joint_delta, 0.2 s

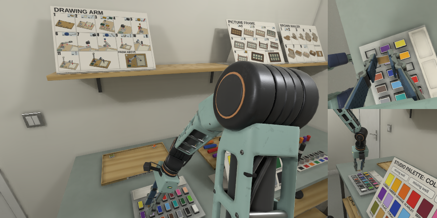R joints 41 17 30 129 25 41 -118, 390 32 88, 4 42 -91, 100 -6 1, 29. Torso joints 344. Base. Camera 7 105 667, 87 -30 -39, -33 -95 0

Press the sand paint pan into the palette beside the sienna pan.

R525505503544501479441490
